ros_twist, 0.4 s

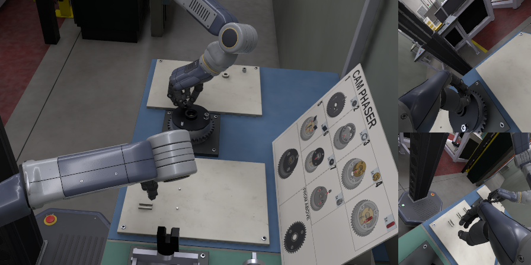R 388 -238 114, 1 0 -100, -34 94 0, 10, tips 15 35 125, 23 59 125, 6 60 125, -10 40 66, -21 39 60. L 433 87 71, 1 -1 -100, 100 -6 1, 1, tips 15 -38 124, 23 -52 125, 6 -56 125, -10 -43 56, -22 -41 51. Base. Camera 487 -793 802, -1 73 -69, 100 6 4

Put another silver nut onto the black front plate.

right_twist: {linear: {x: 0.000, y: -0.001, z: 0.000}, angular: {x: 0.00, y: 0.00, z: 0.00}}
right_gripper: {position: 0.010}
right_thumb: {thumb_x: 0.000, thumb_y: 0.000, thumb_z: 0.000}
right_index: {index_x: 0.000, index_y: 0.000, index_z: 0.000}
right_middle: {middle_x: 0.000, middle_y: 0.000, middle_z: 0.000}
right_ring: {ring_x: 0.000, ring_y: 0.000, ring_z: 0.000}
right_little: {little_x: 0.000, little_y: 0.000, little_z: 0.000}
left_twist: {linear: {x: -0.002, y: -0.002, z: 0.021}, angular: {x: 0.00, y: 0.01, z: -1.03}}
left_gripper: {position: 0.000}
left_thumb: {thumb_x: -0.004, thumb_y: 0.042, thumb_z: 0.015}
left_index: {index_x: 0.003, index_y: -0.023, index_z: 0.009}
left_middle: {middle_x: 0.002, middle_y: -0.028, middle_z: 0.014}
left_ring: {ring_x: 0.000, ring_y: 0.000, ring_z: 0.000}
left_little: {little_x: 0.000, little_y: 0.000, little_z: 0.000}
cmd_vel: {linear: {x: 0.000, y: 0.000}, angular: {z: 0.000}}
